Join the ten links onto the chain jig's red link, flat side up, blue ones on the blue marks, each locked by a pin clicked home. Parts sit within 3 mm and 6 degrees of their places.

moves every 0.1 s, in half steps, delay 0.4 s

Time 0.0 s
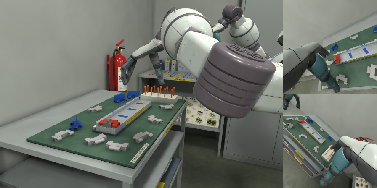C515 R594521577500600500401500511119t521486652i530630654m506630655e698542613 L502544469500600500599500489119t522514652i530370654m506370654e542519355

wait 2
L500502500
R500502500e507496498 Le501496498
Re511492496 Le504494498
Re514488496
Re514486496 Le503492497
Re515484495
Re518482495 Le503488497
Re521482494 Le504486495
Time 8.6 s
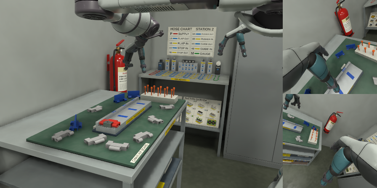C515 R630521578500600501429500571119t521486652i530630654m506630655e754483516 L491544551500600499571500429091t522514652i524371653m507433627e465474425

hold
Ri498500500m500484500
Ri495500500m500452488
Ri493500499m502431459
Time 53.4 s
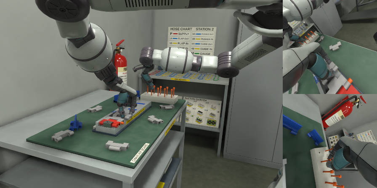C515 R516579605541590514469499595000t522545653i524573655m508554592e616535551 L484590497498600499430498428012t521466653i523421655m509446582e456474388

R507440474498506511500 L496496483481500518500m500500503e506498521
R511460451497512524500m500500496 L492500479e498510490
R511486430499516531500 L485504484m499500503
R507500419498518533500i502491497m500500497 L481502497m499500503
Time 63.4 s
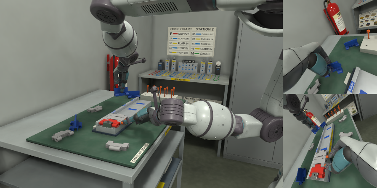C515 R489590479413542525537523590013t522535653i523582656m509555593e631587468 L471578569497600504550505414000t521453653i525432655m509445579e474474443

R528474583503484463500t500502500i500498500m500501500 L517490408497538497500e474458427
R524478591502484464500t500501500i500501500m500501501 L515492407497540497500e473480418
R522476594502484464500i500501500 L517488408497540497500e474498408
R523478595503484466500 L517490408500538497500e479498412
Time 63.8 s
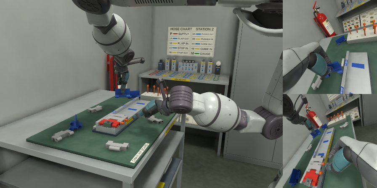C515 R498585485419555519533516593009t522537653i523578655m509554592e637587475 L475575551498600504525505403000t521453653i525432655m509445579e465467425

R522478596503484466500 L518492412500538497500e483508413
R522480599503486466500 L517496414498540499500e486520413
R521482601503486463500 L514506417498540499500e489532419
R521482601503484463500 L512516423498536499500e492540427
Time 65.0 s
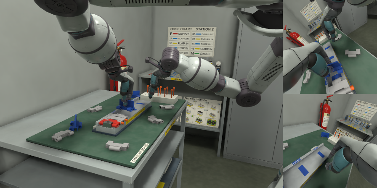C515 R513575542473596506504495600010t522537653i523579655m509555593e633567524 L483578508502600503464503407000t522453652i525432655m509444578e456472383

R519486597502484467500e492440557
R518488595503484466500e491442550 L500500500
R517492590503484466500e489448543
R517492587503484466500e487450539
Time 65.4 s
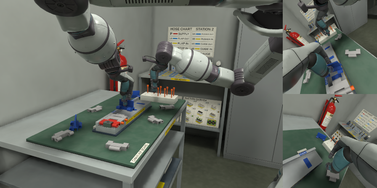C515 R519571565500600506490494599010t522537653i523579655m509555593e631556537 L483578508502600503464503407000t522453652i525432655m509444578e456472383

R517500581502484467500e488454532
R515506574504486469500e488460526
R511518557504490480500
R508528536502494491500
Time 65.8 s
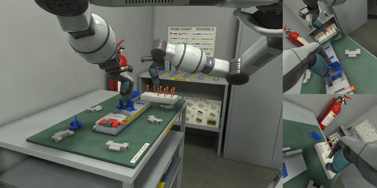C515 R523569583521597509480495598010t522537653i523579655m509555593e629544548 L483578508502600503464503407000t522453652i525432655m509444578e456472383

R505520515
R502504504
hold
hold
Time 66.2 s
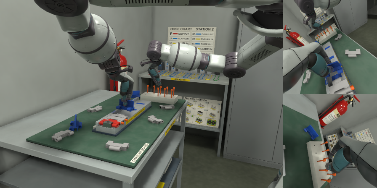C515 R527572599541590514470499595010t522537653i523579655m509555593e626536553 L483579508502600503464503407000t522453652i525432655m509444578e456472383

hold
hold
L502498501
L503496500
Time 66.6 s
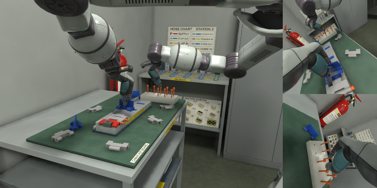C515 R527573600541590514469499595010t522537653i523579655m509555593e627537553 L483578508502600503464503407000t522453652i525432655m509444578e456472383

L503496500
hold
hold
R499520502 L499510502
R497536500t500501500i500498500 L499520502503498500500
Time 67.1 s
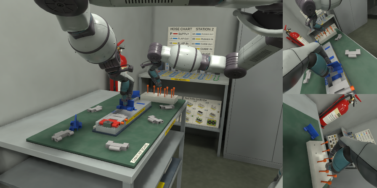C515 R527573600541590515469499595010t522537653i523579655m509555593e627537553 L483578508502600503464503407000t522453652i525432655m509444578e456472383

R497536500t500504500i501495500 L498532499
R497518500500500500500 L497532495500498500500e500510506
Rt500504500i501495500 L494524492e502506501
Rt499504500i500495500 L495514490t502494499i501506498e501504496
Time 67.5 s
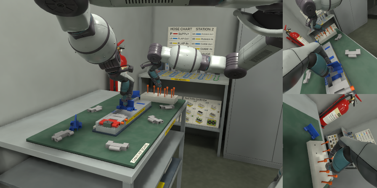C515 R527575600541590514469499595010t522537653i523579655m509555593e627537553 L483579508502600503464503407000t522453652i525432655m509444578e456472383

Ri500495500 L492506493500498500500t500498499i500502499e501504493
Rt499504500i500495500 L490502499500496500500t500501500i500499500e500500497
Rt501502499i501497499m500500499 L490500502500496500500e500496500
Rt501506498i501494498m500499497 L494500500500496500500t500501500i500499500
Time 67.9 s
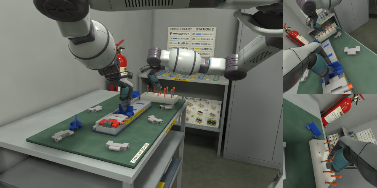C515 R527579600541590514469499595003t522541653i524573655m509555593e627539552 L482585507502600503465504406000t522453652i525432655m509444578e456475384

Rt502509497i502491496m500499496 L498500499500496500500i500499500
R500496500m500499496 L497500497500494500500t500503500i499497500
R500480500t501510497i501491497m500500496 L488500489500494500500t500507500i499491500m500502503
R500464500m500500496 L477500480500492500500i499492500m500501505
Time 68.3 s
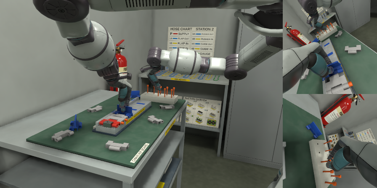C515 R527579600541590514469499595000t521542654i524571656m509555593e627539551 L480585506502600503467504406000t521455653i525431655m509444578e456475383

R500442500m500500496 L476502479500490500500m500501510
R501430496499502502500 L482502484500488500500i499498500
R504438480499508513500t501509498m500500496e511490509 L488500492500492500500t500500501m500500504
R510464458497512524500e528514498 L494498498t500501501m500500503
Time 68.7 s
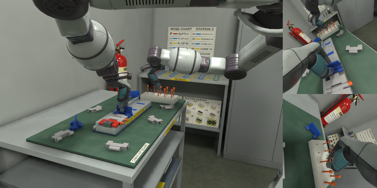C515 R527578600541590514469499595000t522543653i525570655m509554588e627538552 L479585506502600503470504405001t521458653i524427655m509444579e456474382

R510488440498516530500m500500496e534536485 L500494503m500500503e499490504
R504498429498518533500e531546474 L502482507
R498504421498518536500m500501497e528550466 L501454508m500500503
R496512417497516534500e526554461 L503438505500498500500t500501500i500499500
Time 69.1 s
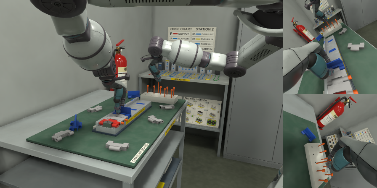C515 R527565597536593513472497596000t521544653i524571655m509554583e627535554 L475586502502600504477504403009t521462653i523421655m509446588e456473379

R497516412498516533500e523556456 L505438507500486500500t500505500i499496500m500500502e500472484
R497518412498518533500e521556452 L508454507498474499500t500508500i499492500e500492484
R496518411499518534500 L509468511498466499500e501504487
R493520408497518534500 L511478512499464502500
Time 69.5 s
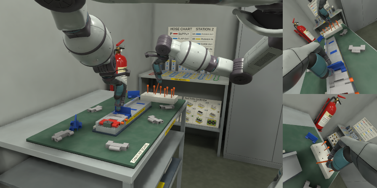C515 R527564585516598509483494598000t521544653i524571655m509554580e634544549 L475582503502600504477504403009t521463654i523421655m509446591e456470379

R491522407497516534500 L512484513499464502500i500499500
R493522408498516533500 L512484513500464500500
R492522406499516534500e520554432 L511484515500464500500
R492524406499518534500e519550429 L511484515500464500500
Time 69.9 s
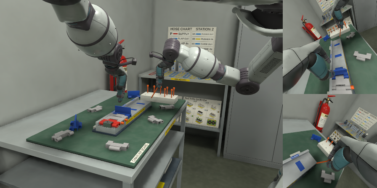C515 R526567567492599508497492600000t521544653i524571655m509555579e639555540 L477571505502600503493503400019t521469654i522414655m509446593e456467376

R492524406498518536500e521550425 L512484513500466500500
R491524407498516536500e519548421 L512484513500466500500
R492526406498516533500e522546418 L514486515499464502500
R491524404499516534500e520542416 L514486515499464502500
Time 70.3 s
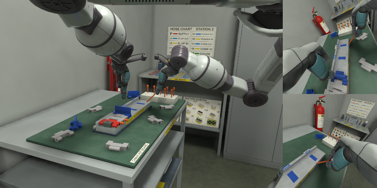C515 R523572545465593509511495599000t521544653i524571655m509555579e643567526 L479567508501600503522503402021t521471653i522413655m509446593e456472376

R491524407498516536500e521536415 L511486515499464502500
R491528407498516536500e521534412 L512490511498466499500
R490524409498516536500e520530414 L508488509499474502500
R488526410498518536500e516526415 L508492507499482502500
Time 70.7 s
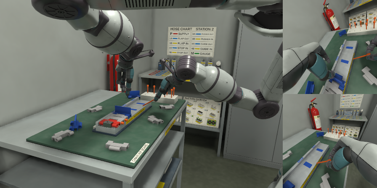C515 R521576525444582513524501597000t521544653i524571655m509555579e648577510 L481564511500600503546502411021t521471654i522413655m509446593e456475380

R487530414498518536500e514522417 L505498504499490502500
R486530419499516534500e512518420
R482534423499516534500e508514424 L500500500
R477540432499516534500e500510433
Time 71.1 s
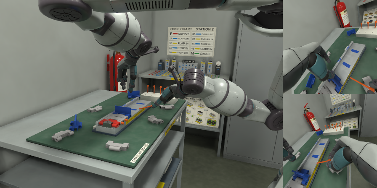C515 R518580507427566519533510594000t521544653i524571655m509555579e652584492 L483561513500600502564502423021t521471654i522413655m509446593e457476387

R473540455499510523500
R476536476
R484522494
R494508500500500500500
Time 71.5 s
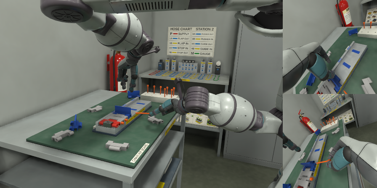C515 R515585492417549527540519590000t521544653i524571655m509555579e655588475 L484561514499600502566502425021t521471654i522413655m509446593e457477389

hold
hold
hold
hold
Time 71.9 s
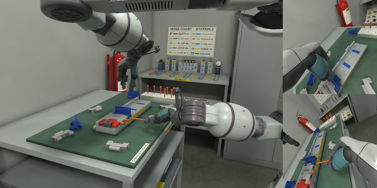C515 R510592486414541530542523588000t521544653i524571655m509555579e653589469 L483561514499600502566502425021t521471654i522413655m509446593e457476389

R496500505500498500500 L507508501500488500500
R491500508502498501500 L517514502498478499500
R489500509 L531524501498470499500
R489498506 L538528502500464500500e509526556
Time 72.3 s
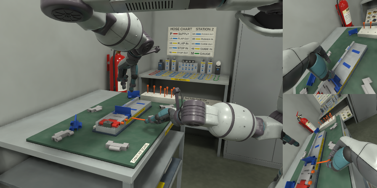C515 R511592486414540530542523588000t521544653i524571655m509555579e653589469 L484561514499600502566502425021t521471654i522413655m509446593e457476389

R486500507 L545534500500462500500e513530567
R479500508 L547536501497462500500e517534571
R474500512 L548538503497460500500e520540571
R468498515 L548536503497460500500e525542572
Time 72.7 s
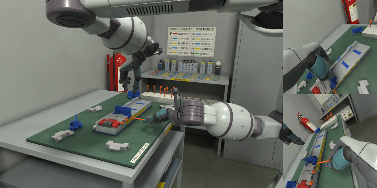C515 R509592487413540530541523588000t521544653i524571655m509555579e652589470 L488564514500600502577501437021t521471654i522413655m509446593e457479394

R467502513 L550540501497462500500e527546569
R467500513t502506498i501493498m500501500 L550538501497462500500e530548566
R478500510t501502499i501498499m500501500 L548538500499462502500e532550563
R488498505t500499500i500501500m500499500 L547540501497460500500e535554560
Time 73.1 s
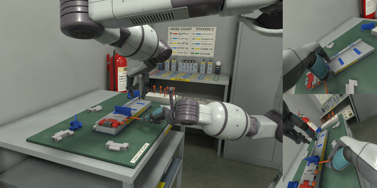C515 R504592489413540530541523588000t521544653i524571655m509555579e648589470 L497571514500600502592501461021t521471654i522413655m509446593e460486407

Rm500499500 L544546501497460500500e538556554
R497500500t500499500i499501500 L538548502497464500500
Rt500498500i499503500m500500502 L527550500499476502500
R501502498t500494500i499507500m500500505 L517546499500488500500
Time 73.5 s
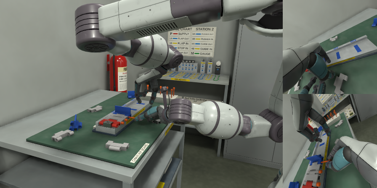C515 R499592491413540530541523588000t521543653i524571655m509556579e642589471 L507579514500600501599500487021t521471654i522413655m509446593e466496420

R503500497t500493500i499508500 L506528500
R508502497m500499509
R530502487m500500506e528502501
R550502480m500501505e544502499
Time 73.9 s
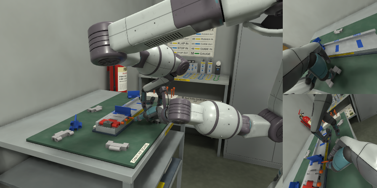C515 R498592492413540530541523588002t521542653i524573655m509555580e642589471 L514589515500600500600500509021t521471654i522413655m509446593e473507429

R540500485m500500503
Rm500500503
L500500500
Rm499500502
